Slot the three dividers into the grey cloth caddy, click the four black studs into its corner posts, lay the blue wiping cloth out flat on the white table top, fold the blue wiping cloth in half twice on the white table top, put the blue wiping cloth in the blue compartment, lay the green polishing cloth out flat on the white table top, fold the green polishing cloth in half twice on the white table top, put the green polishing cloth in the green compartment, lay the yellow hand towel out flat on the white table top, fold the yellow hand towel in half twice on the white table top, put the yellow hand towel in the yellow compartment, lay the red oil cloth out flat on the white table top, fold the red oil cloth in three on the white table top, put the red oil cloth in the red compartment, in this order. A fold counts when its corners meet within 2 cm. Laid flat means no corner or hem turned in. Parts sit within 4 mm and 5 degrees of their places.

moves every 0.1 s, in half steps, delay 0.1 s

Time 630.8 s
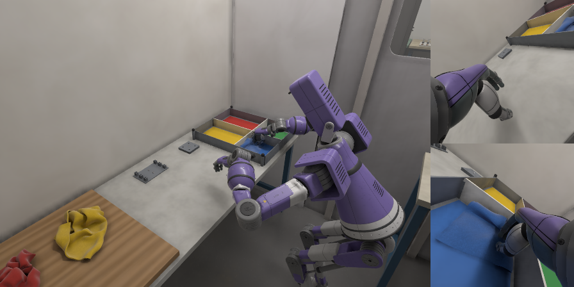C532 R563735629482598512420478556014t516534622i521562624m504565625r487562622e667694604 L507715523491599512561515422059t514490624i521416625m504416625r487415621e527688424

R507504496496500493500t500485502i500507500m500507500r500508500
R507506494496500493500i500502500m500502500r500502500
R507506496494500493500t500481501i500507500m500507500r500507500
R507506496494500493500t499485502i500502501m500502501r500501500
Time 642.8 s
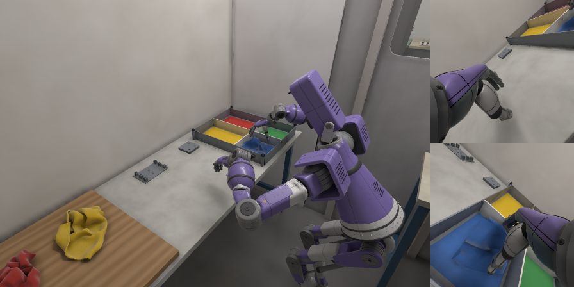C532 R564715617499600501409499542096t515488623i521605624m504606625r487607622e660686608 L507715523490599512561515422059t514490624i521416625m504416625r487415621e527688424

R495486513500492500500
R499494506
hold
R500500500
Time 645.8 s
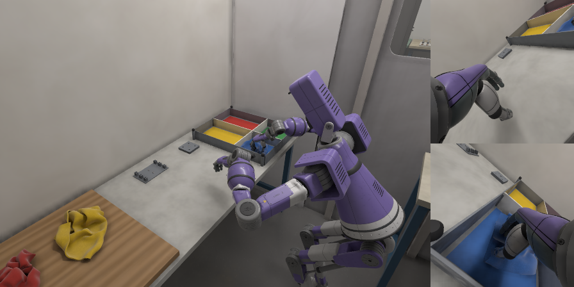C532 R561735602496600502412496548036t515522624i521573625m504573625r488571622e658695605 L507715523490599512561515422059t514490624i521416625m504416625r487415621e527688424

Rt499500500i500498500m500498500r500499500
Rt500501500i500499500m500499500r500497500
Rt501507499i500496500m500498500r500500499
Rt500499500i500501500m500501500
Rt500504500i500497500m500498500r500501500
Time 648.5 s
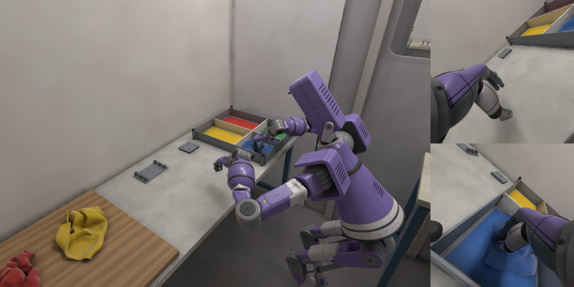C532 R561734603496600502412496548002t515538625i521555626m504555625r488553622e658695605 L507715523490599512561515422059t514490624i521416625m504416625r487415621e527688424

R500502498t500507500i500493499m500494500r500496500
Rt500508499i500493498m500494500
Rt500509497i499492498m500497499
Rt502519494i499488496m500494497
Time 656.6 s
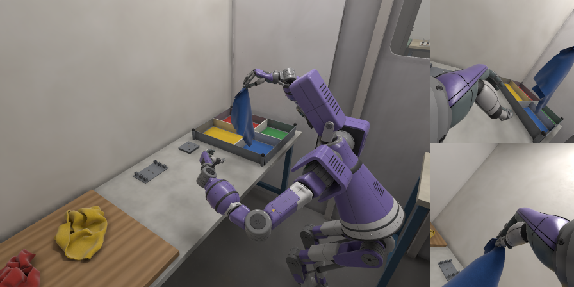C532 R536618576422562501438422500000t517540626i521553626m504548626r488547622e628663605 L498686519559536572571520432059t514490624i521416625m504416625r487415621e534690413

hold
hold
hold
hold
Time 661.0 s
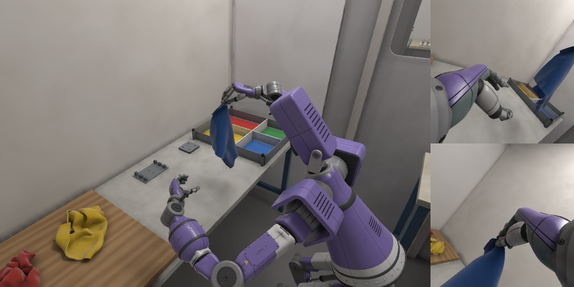C532 R507618525422562501438422500000t517540626i521553626m504548626r488547622e600663555 L470686468559536572571520432059t514490624i521416625m504416625r487415621e506691362

hold
hold
hold
hold
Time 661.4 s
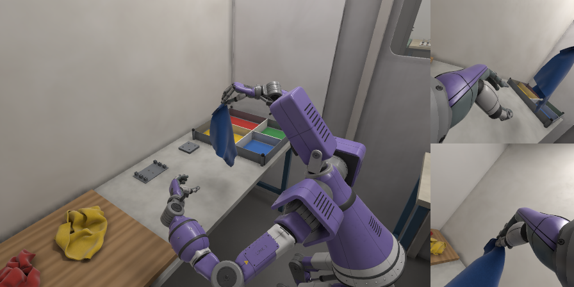C532 R507618525422562501438422500000t517540626i521553626m504548626r488547622e600663555 L470686468559536572571520432059t514490624i521416625m504416625r487415621e506691362

hold
hold
hold
hold
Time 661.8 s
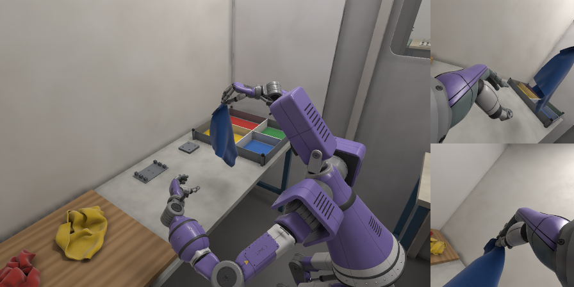C532 R507618525422562501438422500000t517540626i521553626m504548626r488547622e600663555 L470686468559536572571520432059t514490624i521416625m504416625r487415621e506691362

hold
hold
hold
hold
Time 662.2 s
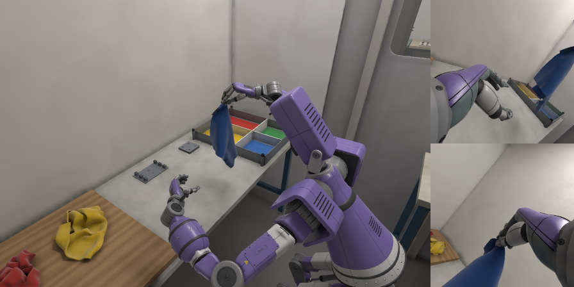C532 R507618525422562501438422500000t517540626i521553626m504548626r488547622e600663555 L470686468559536572571520432059t514490624i521416625m504416625r487415621e506691362

hold
hold
hold
hold
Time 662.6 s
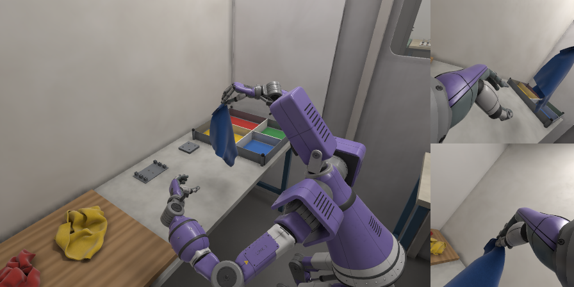C532 R507618525422562501438422500000t517540626i521553626m504548626r488547622e600663555 L470686468559536572571520432059t514490624i521416625m504416625r487415621e506691362

hold
hold
hold
hold
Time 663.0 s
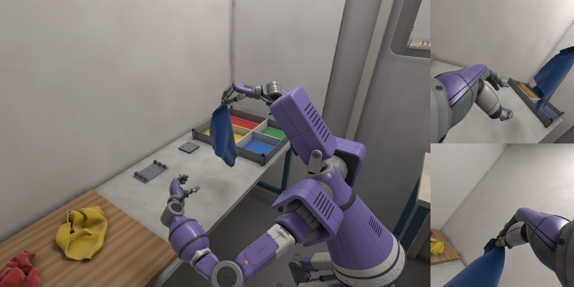C532 R507618525422562501438422500000t517540626i521553626m504548626r488547622e600663555 L470686468559536572571520432059t514490624i521416625m504416625r487415621e506691362

hold
hold
hold
hold
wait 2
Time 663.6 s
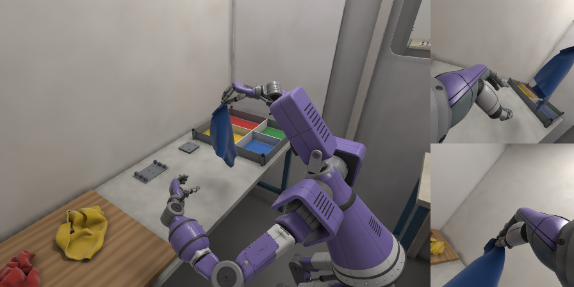C532 R507618525422562501438422500000t517540626i521553626m504548626r488547622e600663555 L470686468559536572571520432059t514490624i521416625m504416625r487415621e506691362

hold
hold
hold
hold
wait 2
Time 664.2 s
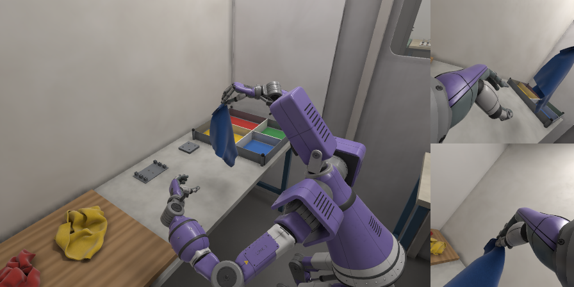C532 R507618525422562501438422500000t517540626i521553626m504548626r488547622e600663555 L470686468559536572571520432059t514490624i521416625m504416625r487415621e506691362

hold
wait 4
R502500500500494500500 L500498502500502500500
R503500497500488500500 L503498503500504498500
R506500499500482500500 L503496505499504496500
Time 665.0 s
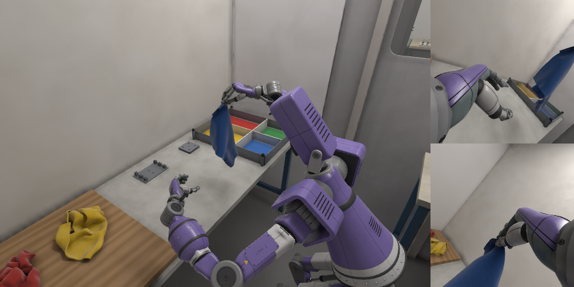C532 R508618525422562499438422498000t517540626i521553626m504548626r488547622e600664555 L470686469560536572570519432059t514490624i521416625m504416625r487415621e506691362

R510500498500478500500 L503494505499506496500r500501500
R511500495500476500500 L504492507499508496500
R509498496500474500500 L504494507497508497500t501499500i500501500m500501500
R509498496498474500500 L504492509497508497500
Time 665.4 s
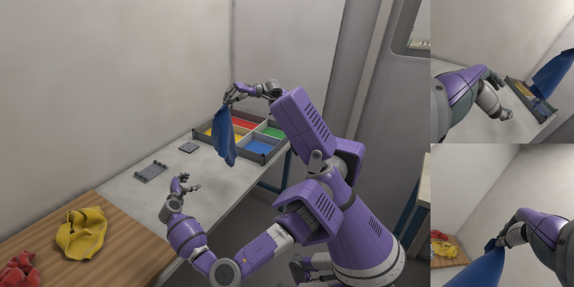C532 R510618524423562486439422488000t517540626i521553627m504548626r488547622e601666555 L471684470564534569568517428059t514490624i521416625m504416625r487416621e504691365

R509500494498474500500 L504492509499506496500
R509502494500474500500 L504492507499506496500
R509500494500474500500 L501494506499508496500t500498500i500501500r500501500
R509500496500474500500 L502492508499508496500t500499500
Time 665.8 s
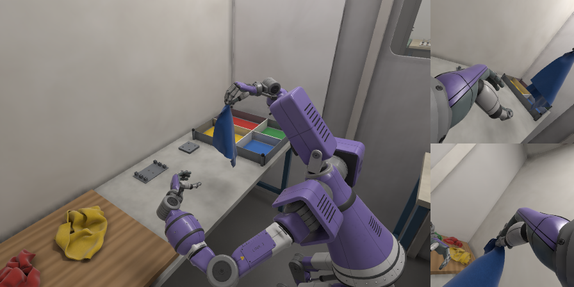C532 R512618522427562471442422477000t517540626i521553627m504548626r488547622e600668555 L472683471569533565564514425057t515490624i521417625m504417625r487416621e502691368

R507502496500474500500 L504492507499506496500t500499500
R507500494500474500500 L504492507499506496500m500501500
R507500494500474500500 L502494508499508494500t500499500m501500500r500501500
R507500494500474500500 L502494508497508495500m500501500
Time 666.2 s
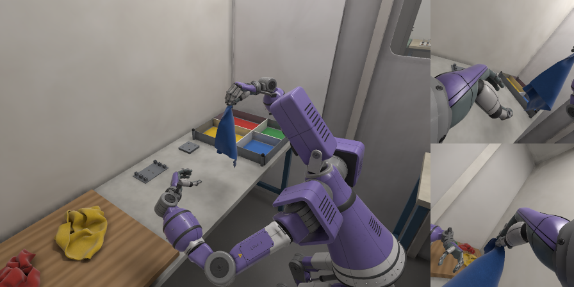C532 R514618520434562457448422466000t517540626i521554627m504547626r488547622e596669553 L473681473573531560560511421056t515489624i521418625m504417625r487417621e501692372

R507502494500476498500 L504494507497508497500
R507500494500476498500 L504492507500506498500i500501500m500501500
R508498492500474500500 L502492508499506496500
R507500492500474500500 L502492508499508496500m500501500
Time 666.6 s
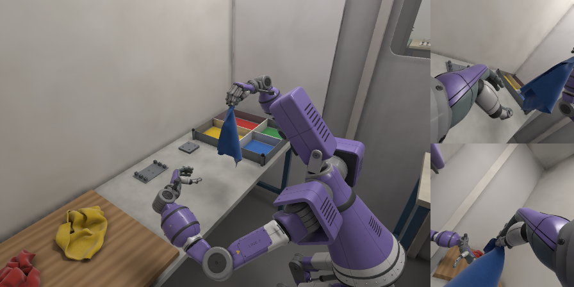C532 R516618519444562445455422457000t517540626i521554627m504547626r488547622e591669551 L473679474577530556556508418055t515488624i521418625m504418625r487418621e499691376

R507500494500474500500 L502494508499508496500t500499500r500501500
R507500494500476500500 L504494507499506496500i500501500
R507500494500476500500 L503494505499506496500
R507500492500474500500 L503492505499508496500m500501500
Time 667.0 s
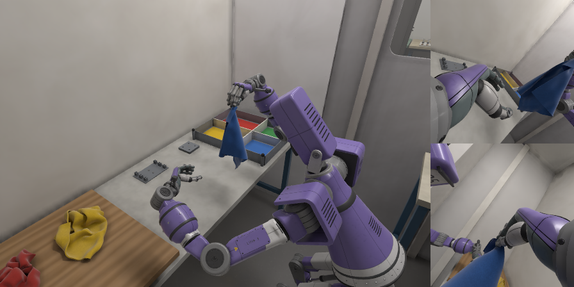C532 R518618517455562436465421449000t517540626i521554627m504547626r488547622e586667548 L474678476581528551552506415053t515487624i521419625m504419625r487418621e497691380

R507500492500474500500 L504492507499508494500r500501500
R507500492502476500500 L504494509497506495500i500501500
R506500490502474500500 L506492507497506497500t500499500
R507500492500474498500 L506492507499508496500m500501500
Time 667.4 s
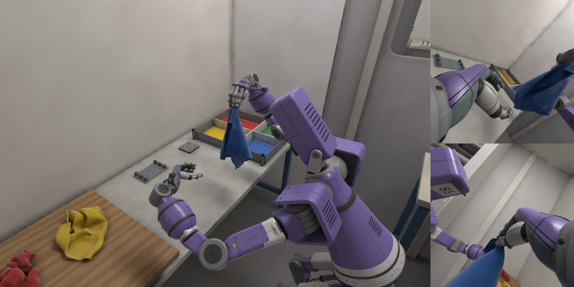C532 R520618515468562428476422443000t517540626i521554627m504547626r488547622e580664545 L475676477585525546547503412052t515487624i521420625m504419625r487419621e496691384

R505500495500476498500 L504494507499508496500r500501500
R505500495500476500500 L504494507499508496500
R507498492500476500500 L504492507499506496500
R505498493500480500500 L503492505499504496500
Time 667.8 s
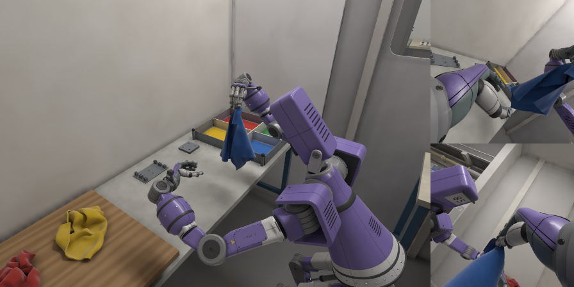C532 R522618513482562423487421440000t517541626i521554627m504547625r488547622e575659540 L476675479588523541542501409051t515486624i521420625m504420625r488420621e495690388

R503498495500484500500 L503494503500504498500
R502500498 L500498502
R502500500502498500500
R500500500
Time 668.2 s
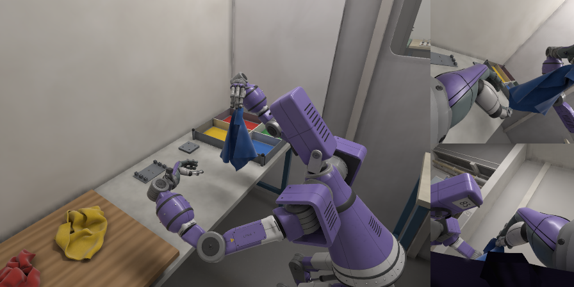C532 R523617512490562422492421439000t517541626i521554627m504547625r488547622e572655537 L477674479589522539540500408051t515486624i521420625m504420625r488420621e494689390

hold
hold
hold
hold
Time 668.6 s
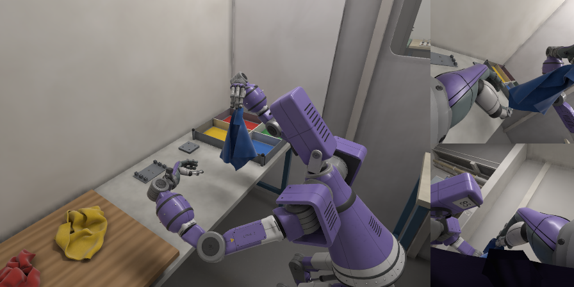C532 R523617512490562422492422438000t517541626i521554627m504547625r488547622e572654537 L477674479589522539540500408051t515486624i521420625m504420625r488420621e494689390

hold
hold
hold
hold
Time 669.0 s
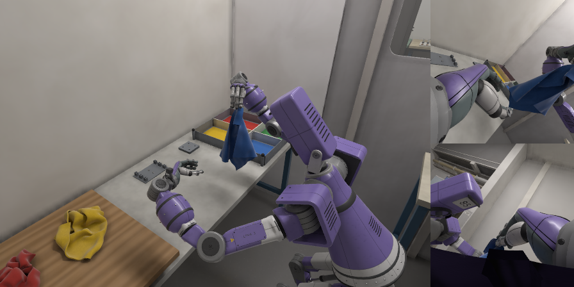C532 R523617512490562422492422438000t517541626i521554627m504547625r488547622e572654537 L477674479589522539540500408051t515486624i521420625m504420625r488420621e494689390

hold
hold
hold
hold
hold
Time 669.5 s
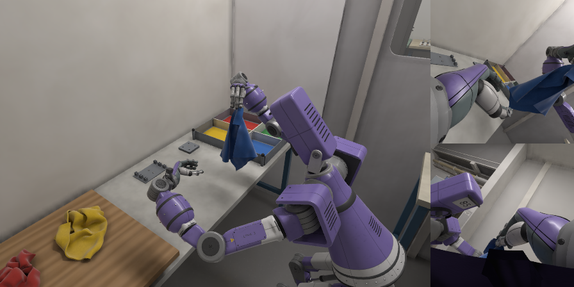C532 R523617512490562422492422438000t518540626i521554627m504546625r488547622e572654537 L477674479589522539540500408051t515486624i521420625m504420625r488420621e494689390

hold
hold
hold
hold
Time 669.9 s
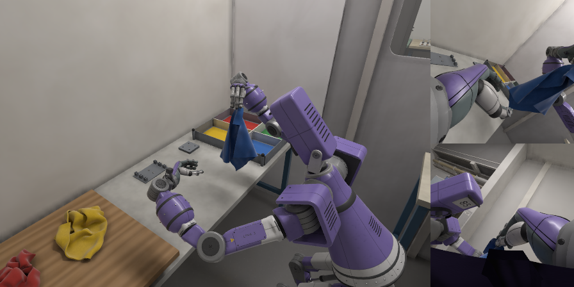C532 R523617512490562422492422438000t518540626i521554627m504546625r488547622e572654537 L477674479589522539540500408051t515486624i521420625m504420625r488420621e494689390

hold
hold
hold
hold
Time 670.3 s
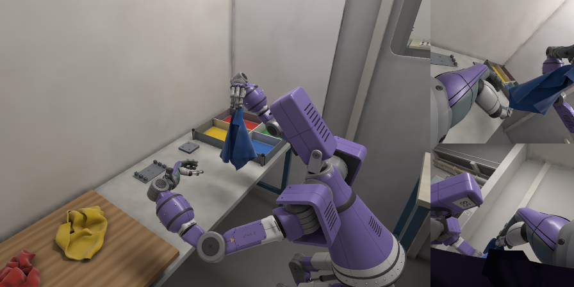C532 R523617512490562422492422438000t518540626i521554627m504546625r488547622e572654537 L477674479589522539540500408051t515486624i521420625m504420625r488420621e494689390

hold
hold
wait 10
L514496507500504498500i500501500m500501500r500501500
L528492516502508498500t500497500i500502500r500502500
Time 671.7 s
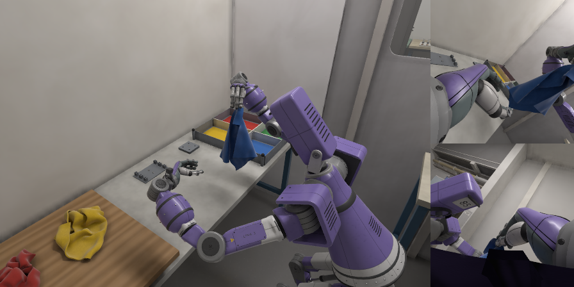C532 R523617512490562422492422438000t518540626i521554627m504546625r488547622e572654537 L477674479589522539540500408051t515486624i521420625m504420625r488420621e494689390

L543488525501512496500t500492500i500504500m500502500
L549484528501514494500t499500500i501500500m500501500r500502500e498500517
L554482529503516493500t500496500i500503500m500502500r500502500
L554482529503516493500t499500500m500502500
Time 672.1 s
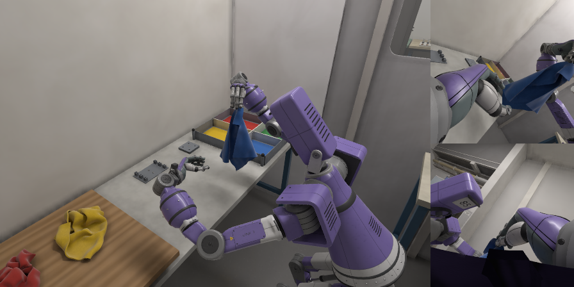C532 R523617512490562422492422438000t518540626i521554627m504546625r488547622e572654537 L485671484593519532532499405044t515482624i521423625m504422625r488422621e494690393

L554482531503516493500t500497500i500502500m500501500r500502500
L554482531501516494500t500493499i500504499m500502499r500502500
L555488527501514496500t500499500i500501500m500501500
L551494519502510498500t500495500i500504500m500502500
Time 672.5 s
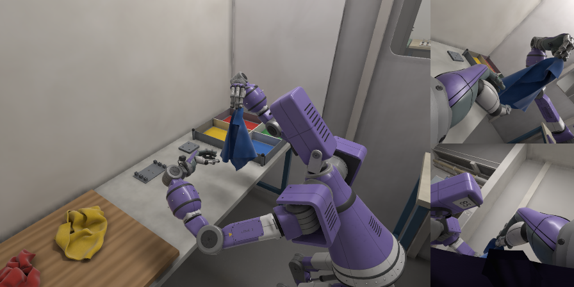C532 R523617512490562422492422438000t518540626i521554627m504546625r488547622e572654537 L497667490597514520520500402040t515480624i521425625m504424625r488424621e493691400

L544500513t500503501i500499501
L535504509t500503500e502504491
L532504505
L534504505
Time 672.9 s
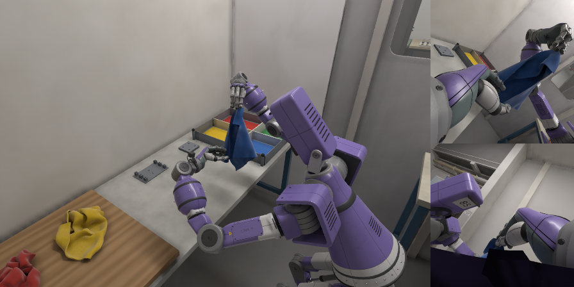C532 R523617512490562422492422438000t518540626i521554627m504546625r488547622e572654537 L507666493598513516516500401038t515479625i521426626m504426625r488425621e494693401

L534506505
L530504506
L525502503
L519504502
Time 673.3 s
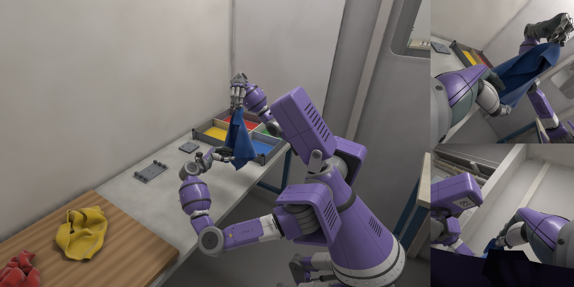C532 R523617512490562422492422438000t518540626i521554627m504546625r488547622e572654537 L514667494598513516516500401040t515481624i521426626m504426625r488425621e495694399

hold
L502500502
hold
hold
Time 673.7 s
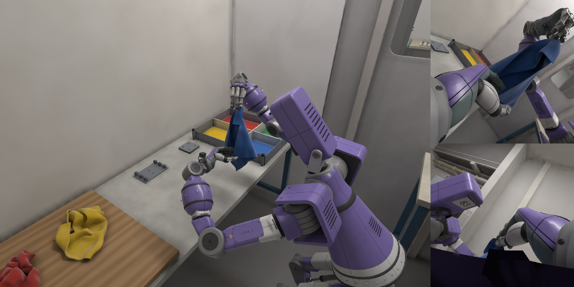C532 R523617512490562422492422438000t518540626i521554627m504546625r488547622e572654537 L517668494598513516516500401040t515481624i521426626m504426625r488425621e495695399

Lt500497500i500504499m500502500r500503500
Lt500495500i500507499m500505500r500505500
L500498500i500506500
Lt500496500m500505500r500504500
Lt500499500i500499500m500500501
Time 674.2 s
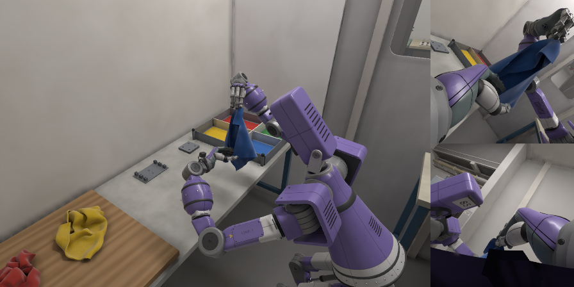C532 R523617512490562422492422438000t518540626i521554627m504546625r488547622e572654537 L517667495598513516516500401030t515477624i521432625m504430625r488430621e495695399

Lt501493499i500503499m500502500
Lt500497500i500503500m500504500r500504500
Lt500497500i500504500m500506499r500505500
L502500502t499498501i500503501m500505500r500505500
Lt500497500i500504500m500504500r500504500
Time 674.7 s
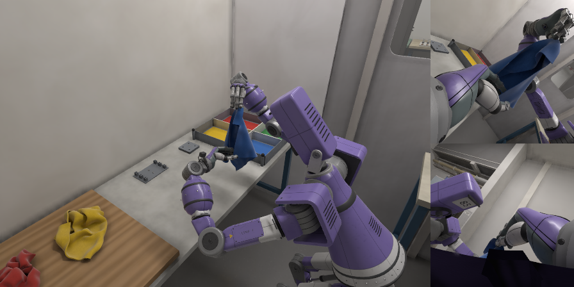C532 R523617512490562422492422438000t518540626i521554627m504546625r488547622e572654537 L517667495598513516516500401022t515472624i521435625m504435625r488434621e495695399

Lt500496500
Lt500497499i500503499
Lt500492498i500505498m500502499
Lt500501500i500501500m500501500
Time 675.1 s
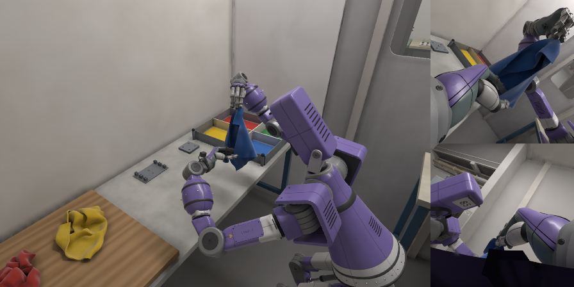C532 R523617512490562422492422438000t518540626i521554627m504546625r488547622e572654537 L517667495598513516516500401014t515468624i521439625m504439625r488438621e495695399

Lt500497500i500502500m500501500r500505500
L500498498t500503501i500498501r500502500
Lt500498501i500503501m500504501r500505500
Lt500498501r500505500
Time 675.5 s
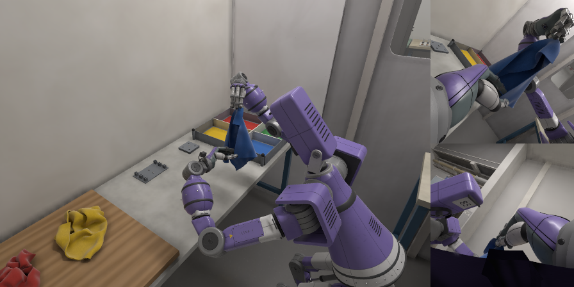C532 R523617512490562422492422438000t518540626i521554627m504546625r488547622e572654537 L517667494598513516516500401011t515466624i521440625m504440625r488441622e495695399

Lt500496500i500505500m500505500
Lt500495500i500507500m500506500r500505500
Lt500495500i500506500m500506500r500505500
Lt500496500i500507499m500506500r500505500
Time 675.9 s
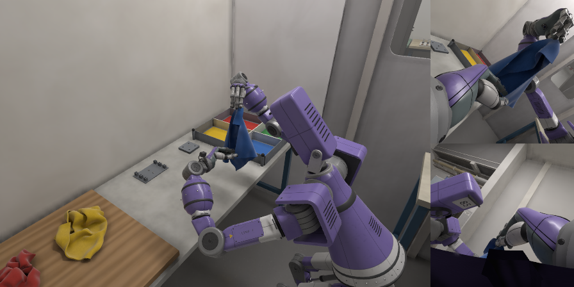C532 R523617512490562422492422438000t518540626i521554627m504546625r488547622e572654537 L517667494598513516516500401001t515462624i521446626m504446626r488447622e495695399

Lt500495500i500507498m500506499r500505500
Lt500493499
L500500502t500494499m500502499
Lt501487496i499509497m501504498
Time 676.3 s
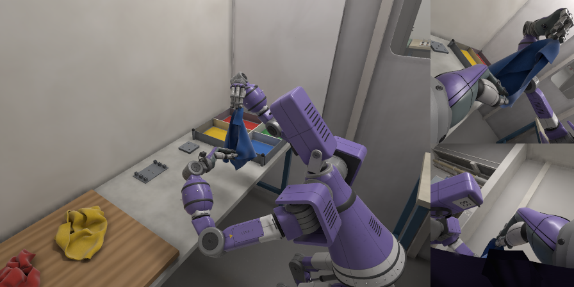C532 R523617512490562422492422438000t518540626i521554627m504546625r488547622e572654537 L517667494598513516516500401000t515462626i522449626m504451626r488453622e495695399

Lt502480493i498512495m501506497
L500498500t502478491i498514494m501507496
hold
L500498500
Li495511495
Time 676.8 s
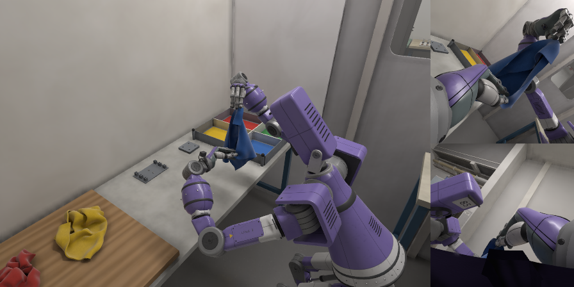C532 R523617512490562422492422438000t518540626i521554627m504546625r488547622e572654537 L517667495598513516516500401000t515460625i525451625m505452626r488453622e495695399

hold
Lm500506497
Li498513495
hold
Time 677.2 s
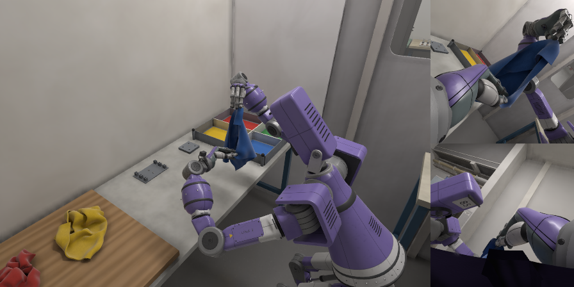C532 R523617512490562422492422438000t518540626i521554627m504546625r488547622e572654537 L517667495598513516516500401000t514459625i521450626m504452625r488453622e495695399

hold
hold
hold
hold
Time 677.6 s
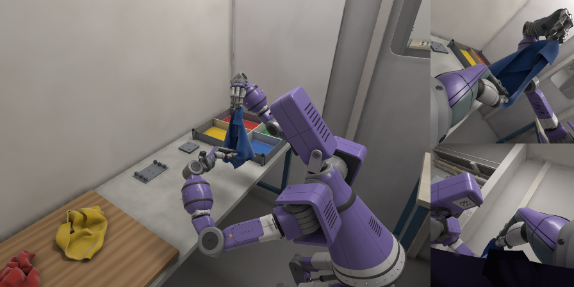C532 R523617512490562422492422438000t518540626i521554627m504546625r488547622e572654537 L517667495598513516516500401000t515460625i523451625m504452625r488453622e495695399

hold
hold
hold
hold
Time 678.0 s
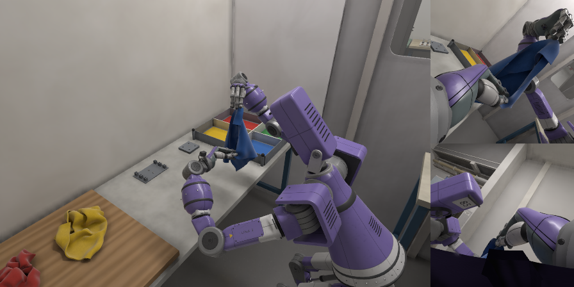C532 R523617512490562422492422438000t518540626i521554627m504546625r488547622e572654537 L517667495598513516516500401000t515460625i523451625m504452625r488453622e495695399

hold
hold
hold
hold
